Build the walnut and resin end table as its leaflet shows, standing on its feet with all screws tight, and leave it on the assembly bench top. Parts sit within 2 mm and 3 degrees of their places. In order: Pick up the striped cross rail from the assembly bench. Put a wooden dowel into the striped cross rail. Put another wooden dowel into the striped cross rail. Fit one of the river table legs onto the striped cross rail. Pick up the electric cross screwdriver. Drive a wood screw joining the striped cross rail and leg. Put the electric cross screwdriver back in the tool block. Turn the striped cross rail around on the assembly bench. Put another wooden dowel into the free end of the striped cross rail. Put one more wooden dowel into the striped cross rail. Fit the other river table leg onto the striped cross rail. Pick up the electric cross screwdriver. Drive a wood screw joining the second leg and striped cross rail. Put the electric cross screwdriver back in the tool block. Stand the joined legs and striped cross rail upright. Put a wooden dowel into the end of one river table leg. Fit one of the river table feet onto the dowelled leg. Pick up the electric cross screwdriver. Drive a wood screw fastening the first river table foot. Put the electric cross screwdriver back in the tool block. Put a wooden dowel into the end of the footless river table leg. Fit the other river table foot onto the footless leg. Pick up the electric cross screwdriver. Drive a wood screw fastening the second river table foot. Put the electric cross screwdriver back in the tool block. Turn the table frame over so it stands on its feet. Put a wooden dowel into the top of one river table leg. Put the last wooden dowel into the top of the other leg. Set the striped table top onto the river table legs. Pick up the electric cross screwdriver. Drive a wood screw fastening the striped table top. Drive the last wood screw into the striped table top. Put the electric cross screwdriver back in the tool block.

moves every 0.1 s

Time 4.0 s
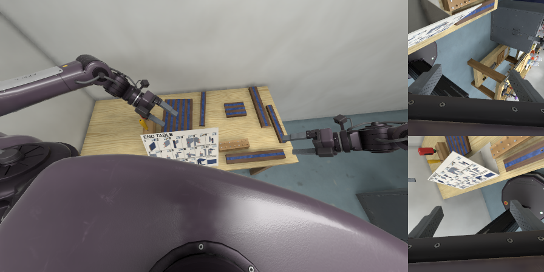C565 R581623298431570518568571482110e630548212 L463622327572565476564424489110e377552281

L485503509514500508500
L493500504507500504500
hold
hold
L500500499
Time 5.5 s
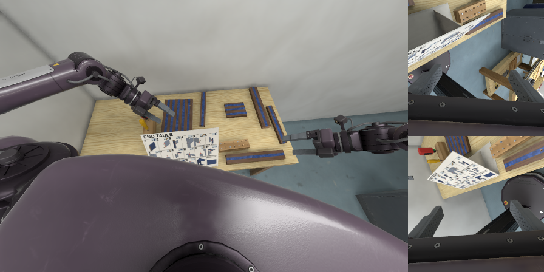C565 R581622298432571518568571482110e630548212 L461623329569571482568429482110e377550279

B522484516
B529479522
B536474526
B542470531
B546467534
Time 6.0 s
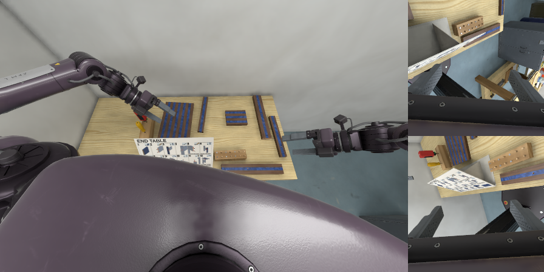C565 R581623298431571518568571482110e627548209 L461623330568571482568429482110e375550279

B549465537
B551464538
B551464538
B550464537
B548466536
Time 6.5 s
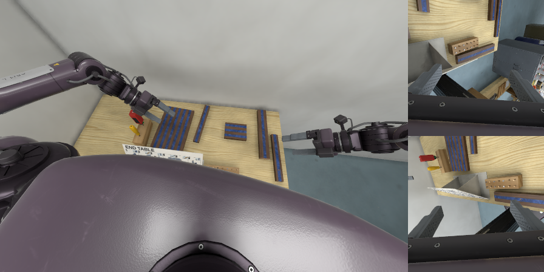C565 R581623297431571518568571482110e627548208 L460623329568571482568429482110e374550278

B544468533
B539472529
B533476525
B527481520
B519486514
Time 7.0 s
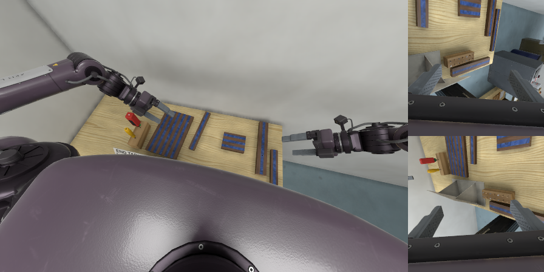C565 R580623297431570518568571482110e628548209 L460623328568571482569429482110e374549276

B510492508
hold
hold
hold
hold
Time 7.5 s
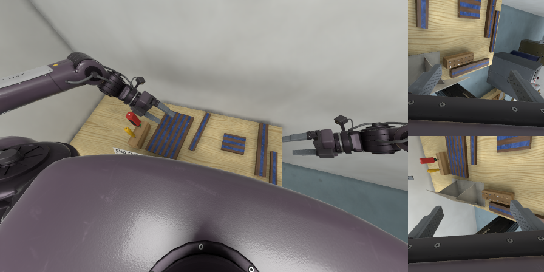C565 R581622297432571518568571482110e630548212 L461623329569571482568429482110e377549278

hold
hold
hold
hold
hold
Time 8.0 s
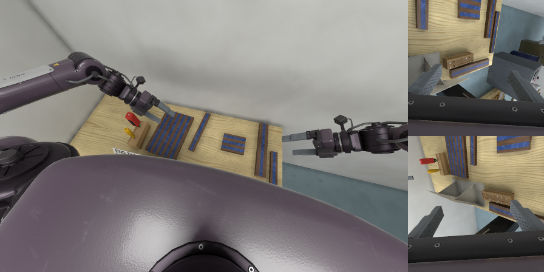C565 R581623297431571518568571482110e630548212 L460623329568571482568429482110e376550278

hold
R499501499 L500501499
R500505500e500505503 L500505500e501507503
R500512500e500513502 L500512500e501514502
R500518499e500519502 L500518499e501520502
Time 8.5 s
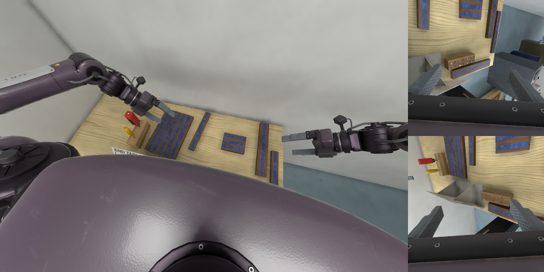C565 R581623297431571518568571482110e630547212 L460623329568571482568429482110e376549278

R500523498e500521503 L500523499e501522502
R500525498e501521504 L499525498e501522503
R499522499e501520503 L500521499e501521502
R500519499e500519502 L500519499e501521502
R500518499e500519502 L500518499e501520502
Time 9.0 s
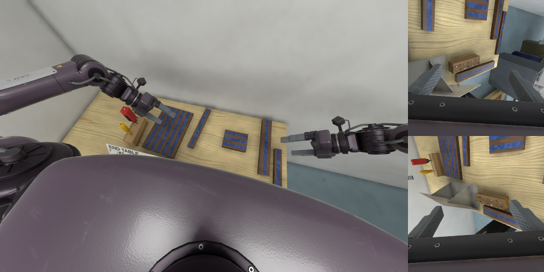C565 R581625297431571518568571482110e630548212 L461625329568571482568429482110e376549278

R500517499e500519502 L500517498e500519501
R500517499e500519502 L500517499e500520501
R500517499e500519502 L499518499e501520501
R499518499e500519502 L499518499e501520502
R499518499e500519502 L500518499e501520502
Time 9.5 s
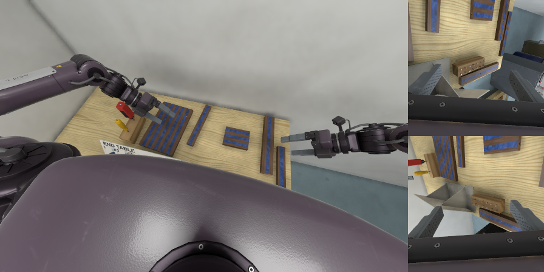C565 R581625297431571518568571482110e630548212 L460625329568571482568429482110e376549278

R500517499e500519502 L500517499e501520501
R500512499e500518500 L500512499e500518500
R500505499e500511500 Le500511500
hold
hold
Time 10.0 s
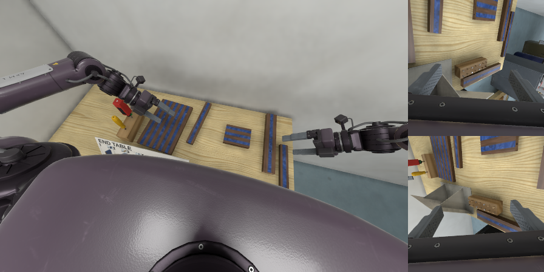C565 R581622297431571518568571482110e630548212 L461623329568571482568429482110e376550278

hold
L500501499
R499502500500500499460 L502502499499499500460
R498514510498500493460 L515508503494493503460
R497528522496500487460 L531517508488485507460
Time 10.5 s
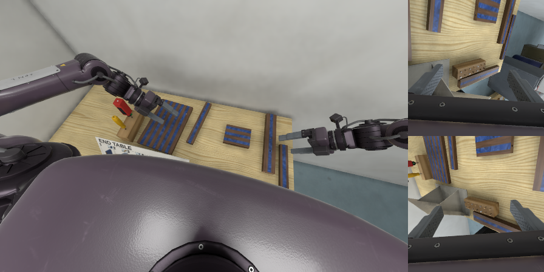C565 R581627301437576516573565481110e630549216 L465625331567572483572431492098e377551281

R497539533495500482500 L544524513483479511460
R496546538495500478460e496502567 L550528515480475512460e528526543
R496547539495500476460e487503573 L552529514480473512473e533527541
R497546539495500476460e478507575 L551528513481472512500e538528538
R496546537495500476460e467511577 L550528512482471512500
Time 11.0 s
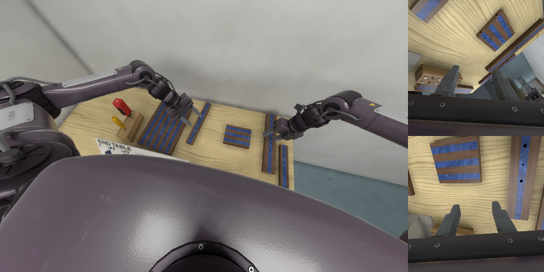C565 R579653321472596506593528476044e625551251 L493641338558580485574456551050e393566301

R497544538495500476460 L551528513482471512500
R497543532496500480463 L551529513483471511500
R498542524497500485500 L551529513484470511500
R499536513499500491500 L548530512484469512500
R500527503500500496500 L544533511485469511500
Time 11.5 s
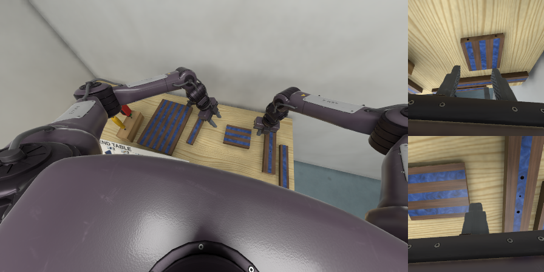C565 R577675334500600500597500475000e604561279 L521658345548587487537494593050e423580314

R502515498 L531539508491480507500
R500505498 L517543504497492503500
L505538502
L499529500
L497516500
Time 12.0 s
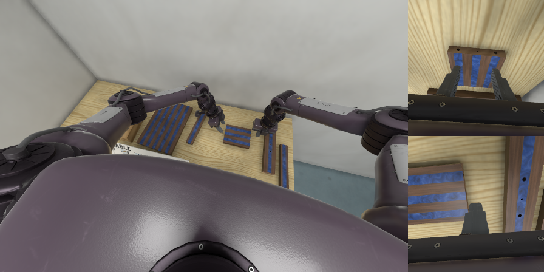C565 R577678335500600500597500475000e602563280 L528678347545588488525501597050e440588315

L498505499
hold
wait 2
R500499499
L499499500
L498499500
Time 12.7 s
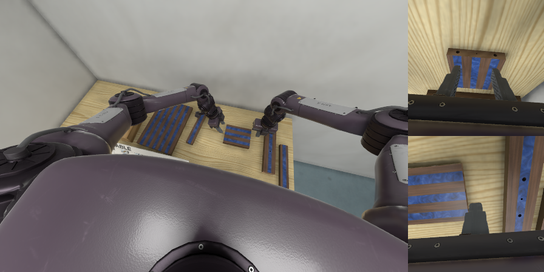C565 R577677335500600500597500475000e602563280 L527678348545588488525500597050e440588314

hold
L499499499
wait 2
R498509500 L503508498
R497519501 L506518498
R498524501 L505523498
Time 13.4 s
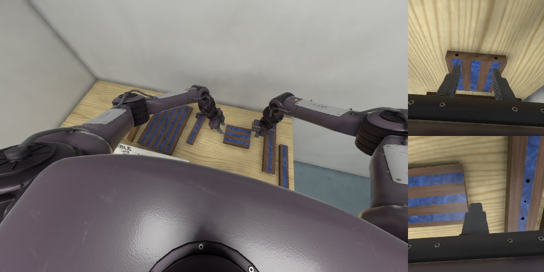C565 R577682335500600500597500475000e600566281 L529682347545588488525500597050e443589314

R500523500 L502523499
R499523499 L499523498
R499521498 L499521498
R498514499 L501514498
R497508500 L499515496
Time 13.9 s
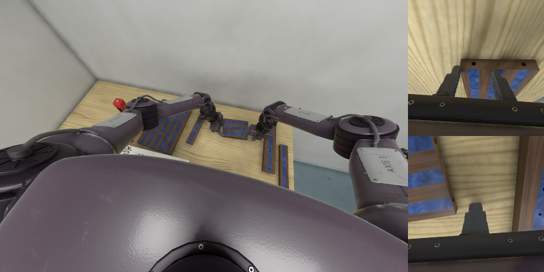C565 R577694336500600500597500475000e594574283 L531691349547588490525498597050e451592313

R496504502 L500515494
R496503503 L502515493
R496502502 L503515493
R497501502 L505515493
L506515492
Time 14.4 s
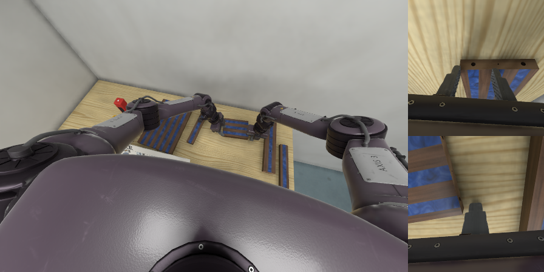C565 R575695337500600500597500475000e592576285 L533692351548588492524496597050e453593313

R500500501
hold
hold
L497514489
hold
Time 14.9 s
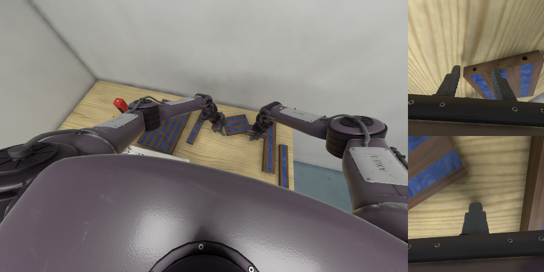C565 R574695337500600500597500475000e592576284 L534692350548588493524495597050e452593312

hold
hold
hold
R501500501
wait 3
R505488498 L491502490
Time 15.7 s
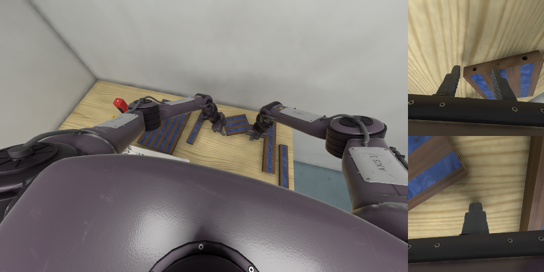C565 R574695337500600500597500475000e591576284 L534692350548588493524495597050e452593312

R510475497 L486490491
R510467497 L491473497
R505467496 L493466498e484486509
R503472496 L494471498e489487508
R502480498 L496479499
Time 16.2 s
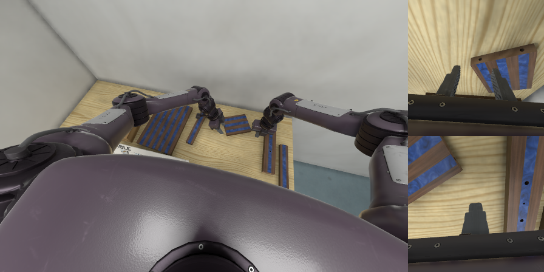C565 R578680336500600500597500475000e601565280 L528680348546588489524499597050e442588314

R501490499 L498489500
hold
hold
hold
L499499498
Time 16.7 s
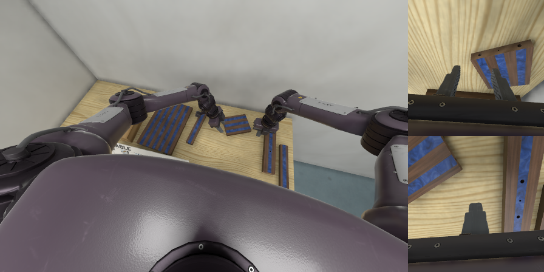C565 R578677335500600500597500475000e602564280 L528678348545588488524500597050e441587315

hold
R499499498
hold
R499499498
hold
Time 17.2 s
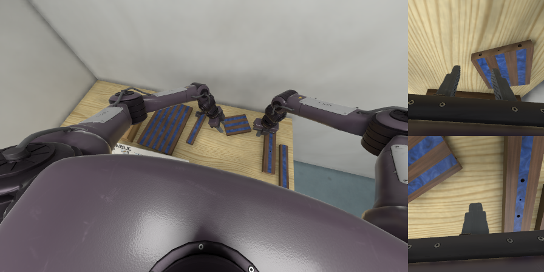C565 R578677335500600500597500475000e602564279 L528678348545588488525500597050e440588315

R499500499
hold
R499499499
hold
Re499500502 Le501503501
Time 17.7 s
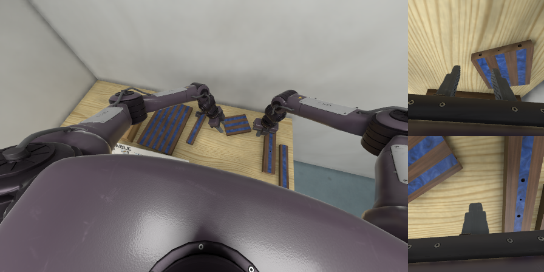C565 R578677335500600500597500475000e602564280 L528678348545588488525500597050e440587315

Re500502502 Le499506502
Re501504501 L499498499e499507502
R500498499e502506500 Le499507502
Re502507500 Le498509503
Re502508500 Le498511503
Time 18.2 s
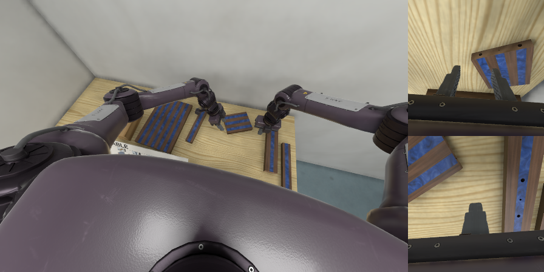C565 R578670335500600500597500475000e604558279 L528670348545588489525500597050e438584316

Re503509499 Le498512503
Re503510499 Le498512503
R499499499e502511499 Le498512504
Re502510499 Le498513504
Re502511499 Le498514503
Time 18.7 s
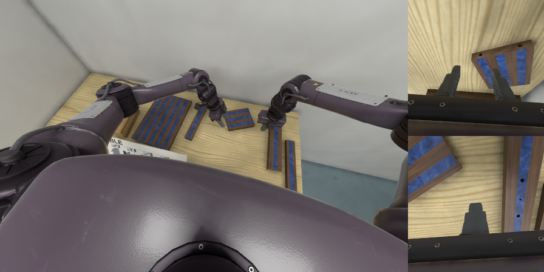C565 R578659335500600500597500475000e607552277 L528659348545588489524500597050e435581317

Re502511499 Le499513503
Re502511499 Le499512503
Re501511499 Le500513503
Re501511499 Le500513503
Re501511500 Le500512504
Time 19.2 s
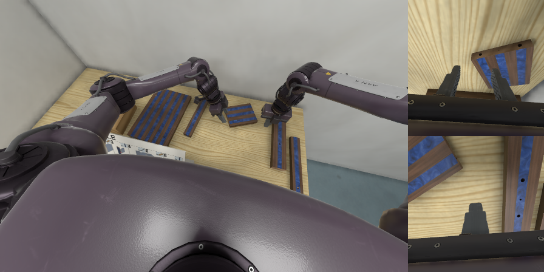C565 R578648335500600500597500475000e609547276 L528648348545588489524500597050e433577319

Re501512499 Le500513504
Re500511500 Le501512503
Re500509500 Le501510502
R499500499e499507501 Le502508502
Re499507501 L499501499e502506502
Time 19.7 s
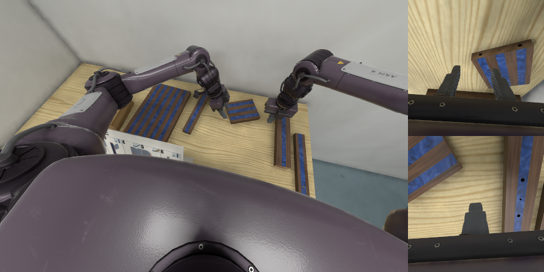C565 R578639335500600500597500475000e611543274 L528639348546588489524500597050e432574320

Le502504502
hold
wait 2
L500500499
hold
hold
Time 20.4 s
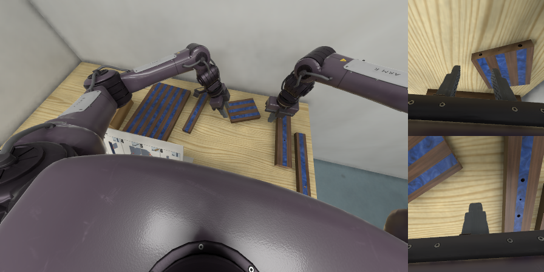C565 R578638335500600500597500475000e611543274 L528638348545588488525500597050e432574321

R500499502500498500500 L499497500500499500500
R500494517500492500500e485490514 L499483502500494500500
R500488535500486500500e472487525 L499467506500489500500
R499482550501481500500e460490532 L499456510500485500500e496477507
R500483555500479500500 L499456512500482501500e495467508
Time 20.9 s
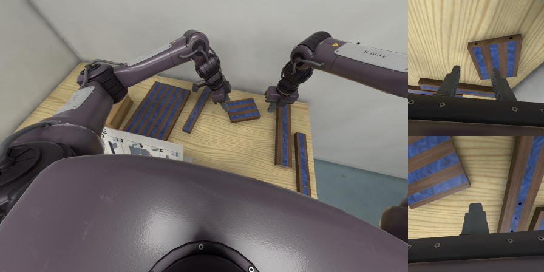C565 R578633349500600500600500495000e600538283 L528625351546588495510500600050e430568322

R500491548500481500500 L500480514500481500500e497481504
R500500538501485500500 L500509516500481499500
R501510525501490500500 L500527513500485499500
R500518510501495500500 L501535507500493500500
R500517500 L501534501501498500500
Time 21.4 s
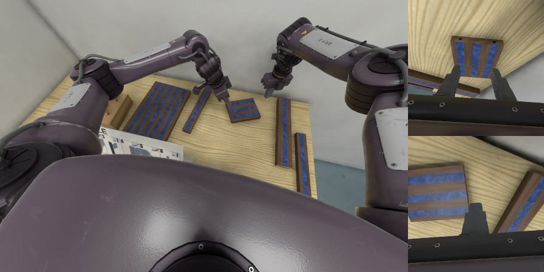C565 R578635368499600499598501519000e579544295 L529630358546588508481501598050e429568321

R502508497 L500527499
L499516498
L499507498500500500500
hold
hold
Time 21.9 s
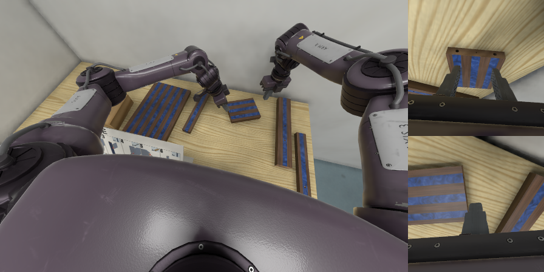C565 R579637368500600500598500519000e578545295 L528638358546588509481500598050e429572320

R500500497
L500499499
hold
R500499496 L501499499
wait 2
L500499499
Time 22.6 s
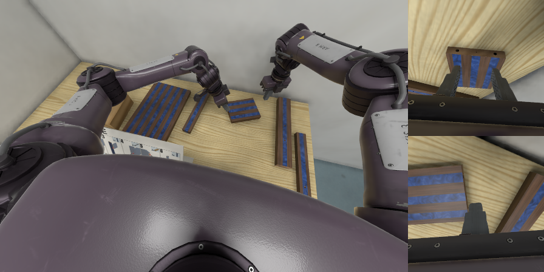C565 R579637368499600500598501519000e579545295 L529638358546588509481500598050e429572320

hold
R499502497 L501501499
R497511496 L503510499
R496519496 L504519499
R498523497 L503523500
R500524498 L501523500
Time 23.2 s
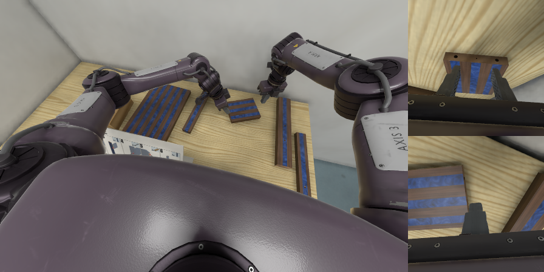C565 R578645367499600500598501519000e577549295 L530645358546588509481500598050e431575320

R499523497 L500523498
R499521497 L500521498
R499514497 L501515499
R497507497 L502507500
R497502496501500499500 L503502500
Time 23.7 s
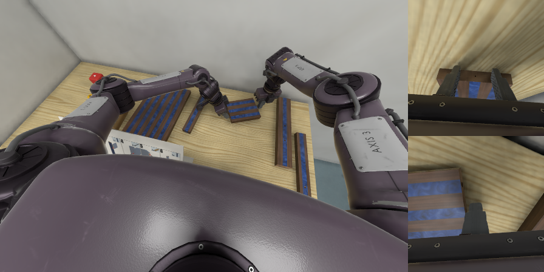C565 R577654367499600500598501519000e573557296 L531655358546588509481500598050e433579318

R495500496 L505501499
R496499496500500500500 L505500500
R496499496 L504499500
R496499496 L504499500
R495499496
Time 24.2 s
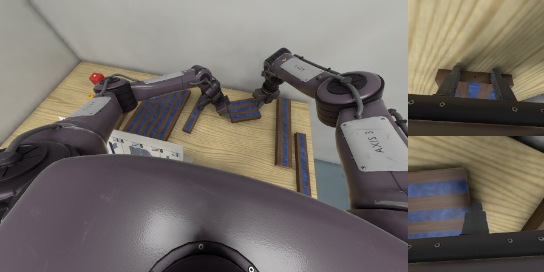C565 R576655367501600500598499519000e574556296 L532656358546589509481500598050e435579319

hold
L505497499
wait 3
L506497499
R495498496
R494495496
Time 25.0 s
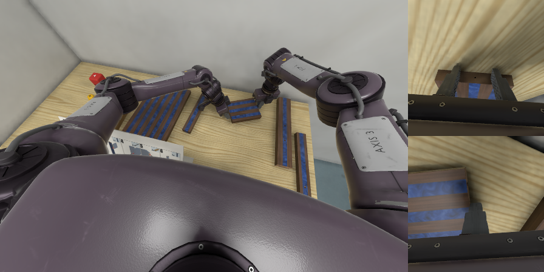C565 R576655367501600501598499519000e574556296 L532656358545589509481500598050e436579319

R493491496
R493487496 L504496500
R492484496
R491481496 L503497499
R489478495 L503497499
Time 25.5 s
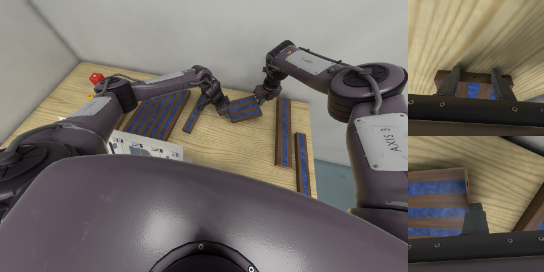C565 R575648367501600501598499519000e577550295 L532656358545589509481500598050e435579319

R487476494 L503496499
R484475494 L502496499
R481474494 L501496499
R478473493 L500496499
R476474493 L499496499
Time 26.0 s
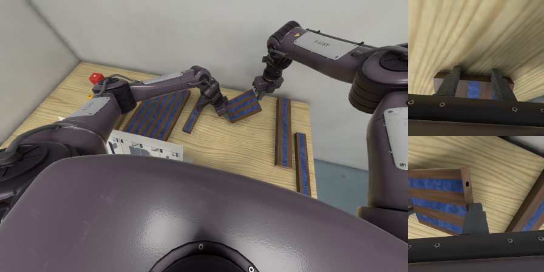C565 R568634365501600501598498519000e580541294 L530656358545589509481500598050e434579318

R473476493 L498496499
R471478493 L498496498
R469481492 L497496498
R468485492 L497495498
R469488492e487491502 L494491498
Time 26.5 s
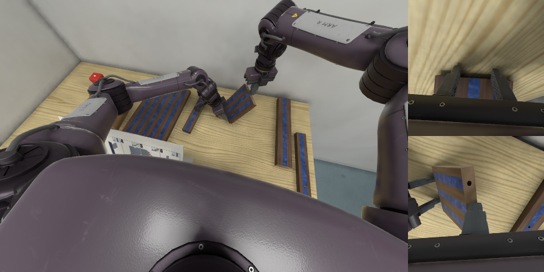C565 R555622363501600500598499519000e578534294 L528656357545589509481500598050e431579318

R470490492e484487502 L491487498
R472493492 L486484497
R474496492 L483483496
R477498493 L483484496
R480500494 L485486496
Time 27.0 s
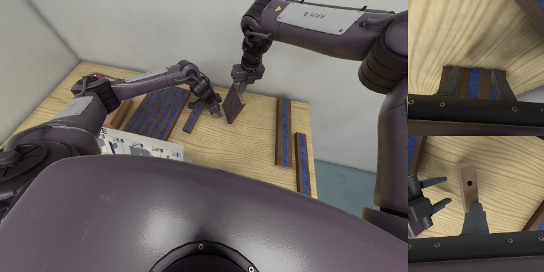C565 R540617360500600500598500519000e573529294 L521648356546588509481500598050e422576317

R485501494 L488487497
R488502495 L491490497
R492502496 L494494498
R496502497e493499501 L497496499
L499497499
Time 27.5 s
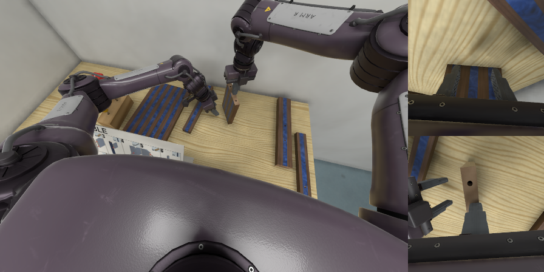C565 R534617359500600500598500519000e570529295 L516644355546588509481500598050e418574316

hold
hold
hold
hold
R503484495 L503481498503510504503
R506470491500501501500e506477492 L505463498506520507500
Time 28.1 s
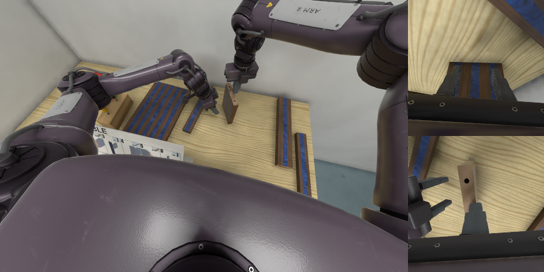C565 R535613357500600500598500519000e571527294 L517638355544589507491496600050e419572316

R517477479501504507500e537480483 L506452499508526509500
R526495465502507513500 L506449499509528511500e525457519
R533505458503509516500 L508448499509530512495e529444518
R535510456503509516500e543510477 L507447500510532513500e531435512
R533512455502509516500e567528448 L506448500509531512500e533434505
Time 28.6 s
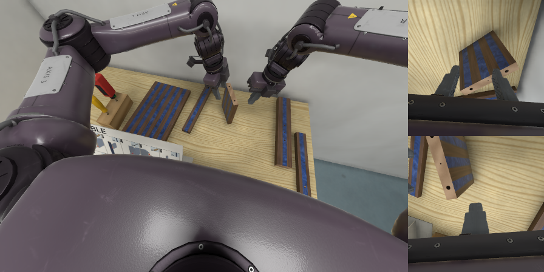C565 R549612339477597505597523506000e601523277 L519610355527596503548484586053e430546325

R531510453503509518500 L506450501507528511505e535437498
R535511453501509518500 L513456502506529510500e543441492
R533511455500508517500 L518463503505531511500e552446485
R532512456499508517500 L518488503503533511500e557462483
R532510457499508517500 L516516503501533510500e557483485
